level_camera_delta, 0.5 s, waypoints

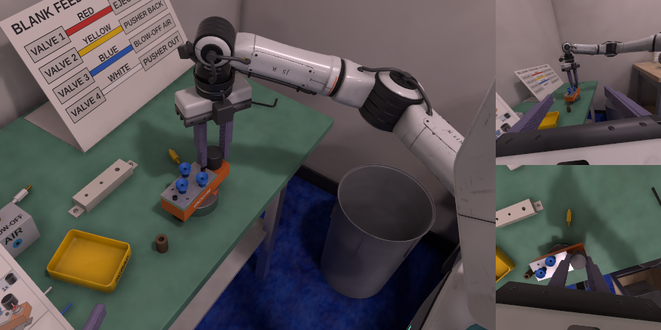R -22 662 618, 0 100 0, 87 0 49, 37. L -79 557 218, 24 7 97, 97 3 -24, 128. Camera 1602, 5 74 67, 100 -7 0

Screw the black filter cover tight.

R499500502500627501490 L500500500
